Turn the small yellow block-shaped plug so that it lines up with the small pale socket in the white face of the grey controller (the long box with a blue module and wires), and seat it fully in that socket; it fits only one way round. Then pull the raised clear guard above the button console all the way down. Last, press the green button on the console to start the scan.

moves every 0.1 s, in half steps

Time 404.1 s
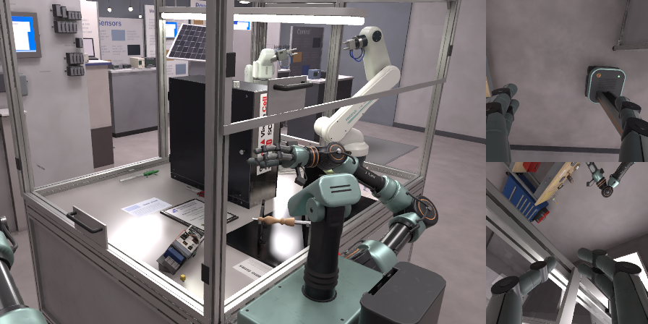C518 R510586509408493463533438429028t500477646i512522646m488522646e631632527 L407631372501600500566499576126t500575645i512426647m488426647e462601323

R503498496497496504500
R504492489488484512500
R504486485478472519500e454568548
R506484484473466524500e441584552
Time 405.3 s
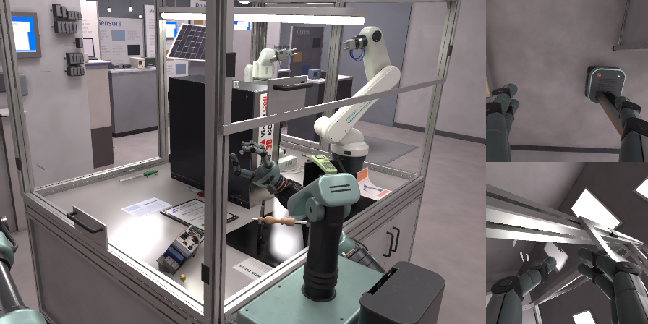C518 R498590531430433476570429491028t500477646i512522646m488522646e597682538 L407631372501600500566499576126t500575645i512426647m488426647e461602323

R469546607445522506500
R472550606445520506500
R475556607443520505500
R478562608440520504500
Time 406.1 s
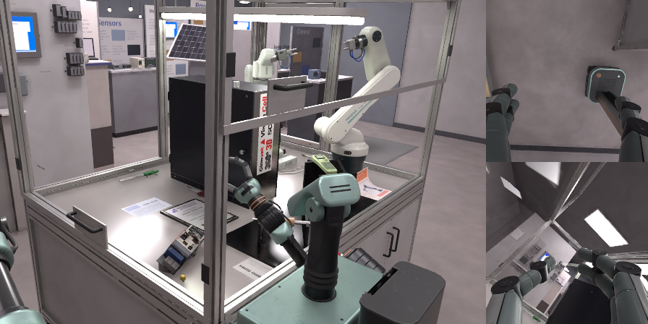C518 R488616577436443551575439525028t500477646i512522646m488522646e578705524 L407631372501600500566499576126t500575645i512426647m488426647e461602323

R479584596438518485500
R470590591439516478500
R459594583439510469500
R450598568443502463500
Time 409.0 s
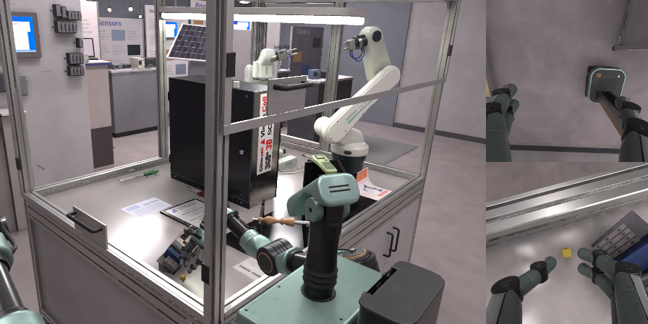C518 R454712573459586470443501582028t500477646i512522646m488522646e530673529 L407631372501600500566499576126t500575645i512426647m488426647e462602323

R488530488
R491528491
R495522494
R497514495
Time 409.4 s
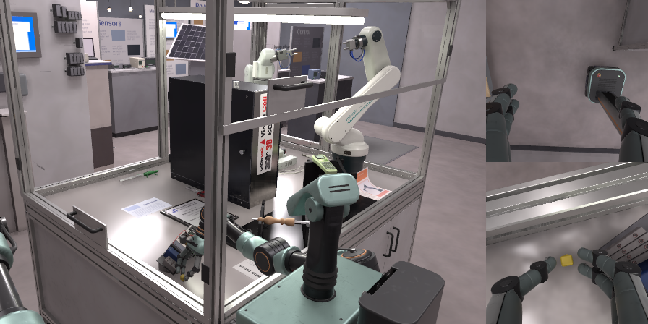C518 R452719571461587470441502581028t500477646i512522646m488522646e528671528 L407631372501600500566499576126t500575645i512426647m488426647e462602323

R500506496
R501504497
R502500499
hold
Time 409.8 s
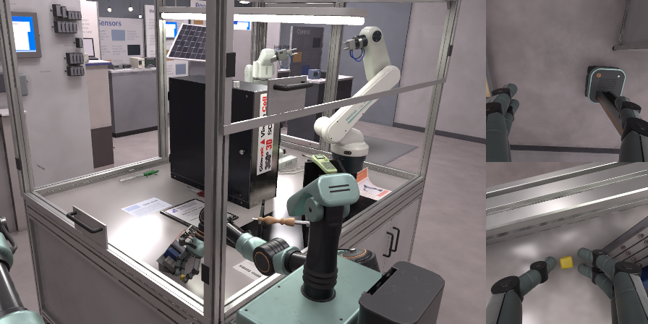C518 R451720570461587470441501581028t500477646i512522646m488522646e527672528 L407631372501600500566499576126t500575645i512426647m488426647e462602323

hold
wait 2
R505496497
hold
hold
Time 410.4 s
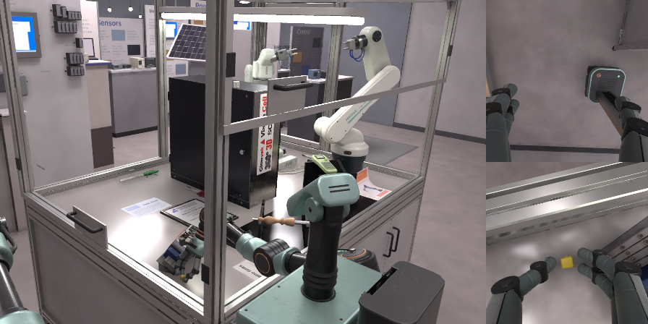C518 R451719570461587470441501581028t500477646i512522646m488522646e528672528 L407631372501600500566499576126t500575645i512426647m488426647e462602323

hold
Rt500506500i500496501m500496501
hold
Rt500506500i500495500m500495500
Rt500506500i500494500m500494500
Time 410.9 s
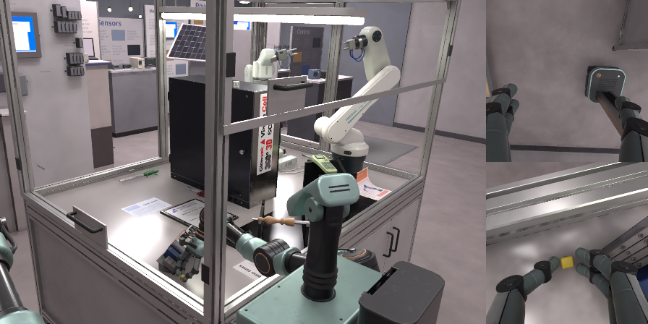C518 R452720570461587470441501581019t500483646i512518647m488518647e528672528 L407631372501600500566499576126t500575645i512426647m488426647e462602323

Rt500505500i500494500m500494500
Rt500506500i500494500m500497500
R504496500t500503499i500498499m500498499
R504492500t500506497i500496498m500495498
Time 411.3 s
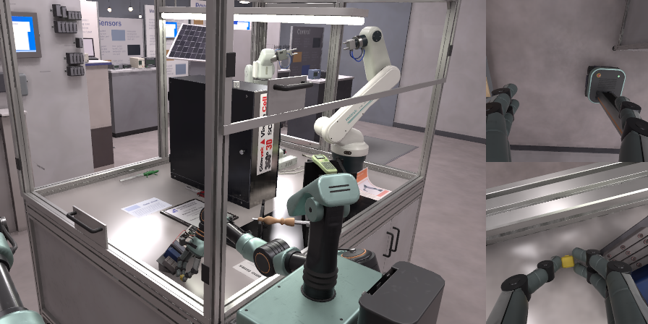C518 R452719570461587470441501581013t500485647i512515648m488516648e528672528 L407631372501600500566499576126t500575645i512426647m488426647e462602323

R505486502500502500500
R509478505499506503500
R514474511499512507500t500505498
R518472520497522512500
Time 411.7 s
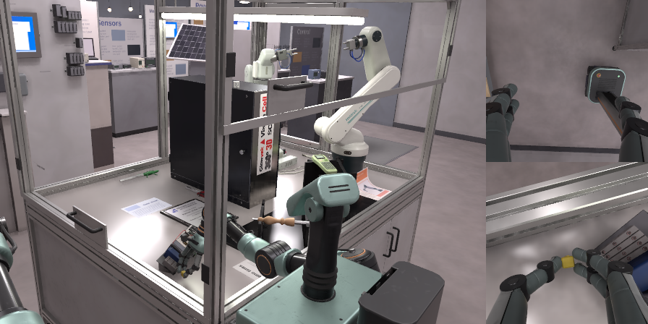C518 R453716572458586471445500583013t500486646i512515647m488516647e530675528 L407631372501600500566499576126t500575645i512426647m488426647e462602323

R522474527496530515500
R526476532496534520500
R528478536495538522500
R530478535493540523500
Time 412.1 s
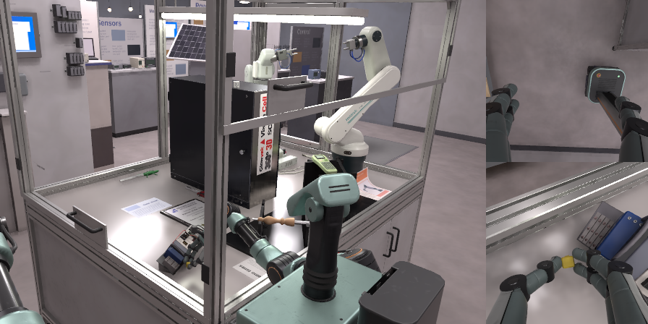C518 R457711578441579481466497594013t500486646i512515647m488516647e540686529 L407631372501600501566499576126t500575645i512426647m488426647e462602323

R528476536493540523500
R528480536493540523500
R526484536496540524500
R523488535495540522500
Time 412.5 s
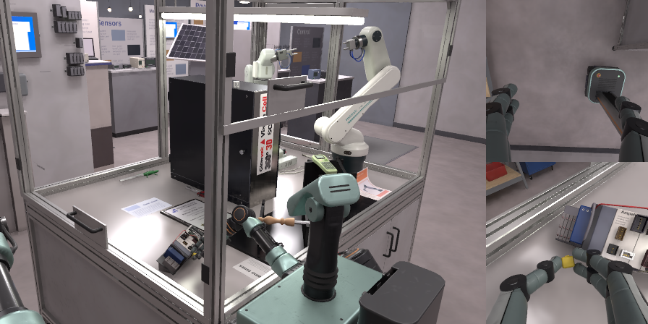C518 R462706587426567498495498600013t500486646i512515647m488516647e553694529 L407631372501600500566499576126t500575645i512426647m488426647e461602323

R523488535495540522500
R523490535495540522500
R522494534495538522500
R518496534497536521500
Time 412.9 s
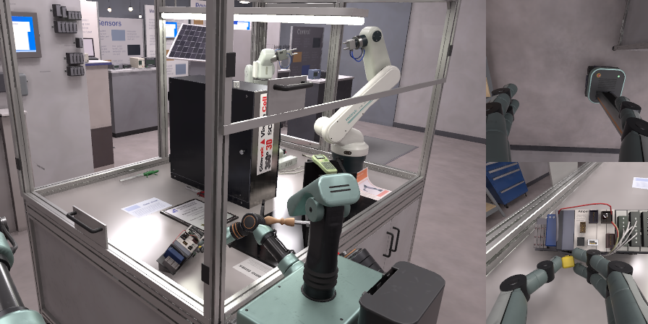C518 R466704595419555518524504597013t500486646i512515647m488516647e563700527 L407631372501600500566499576126t500575645i512426647m488426647e461602323

R513496532498532519500
R506498526498526514500
R500500518498518510500
R494502511498510505500
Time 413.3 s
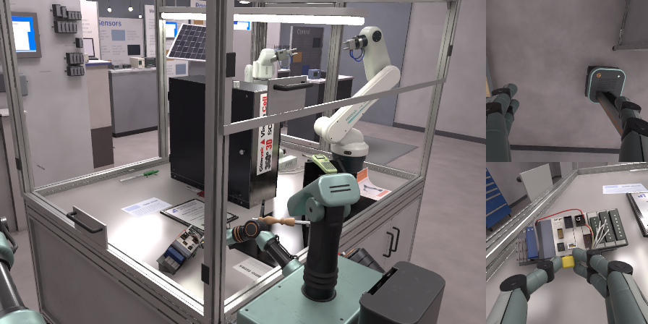C518 R467704601418547532541509591013t500486646i512515647m488516647e566703525 L407631372501600500566499576126t500575645i512426647m488426647e461602323

R496502506
hold
hold
hold
R496498502503500501500
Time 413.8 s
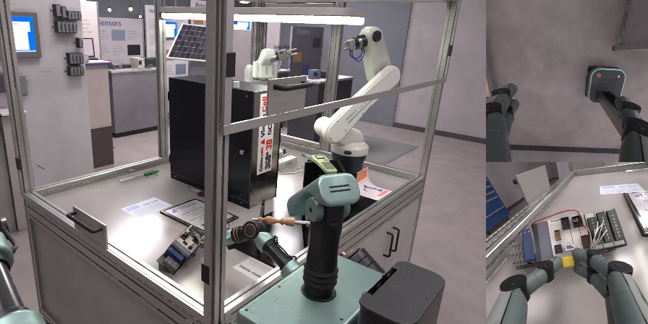C518 R467705602418547534543510590013t500486646i512515647m488516647e565703525 L407631372501600500566499576126t500575645i512426647m488426647e461602323

R490496507
R485494511504500500500
R483490515508500498500
R483492515
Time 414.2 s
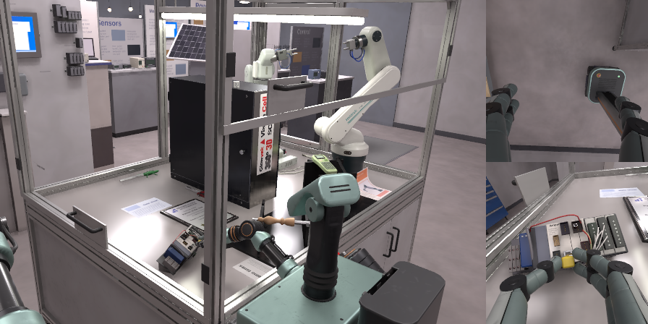C518 R463704604418546535543507590013t500486646i512515647m488516647e561702525 L407631372501600500566499576126t500575645i512426647m488426647e461602323

R484496512504500498500
R491498509
R496498506
hold
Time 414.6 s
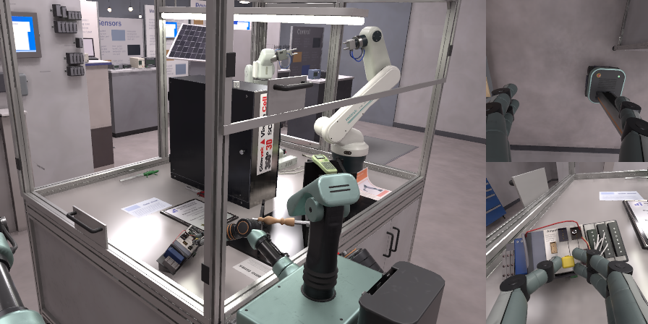C518 R461704606419546536543505590013t500486646i512515647m488516647e558700526 L407631372501600500566499576126t500575645i512426647m488426647e461602323

hold
hold
R503500496
hold
R504502498
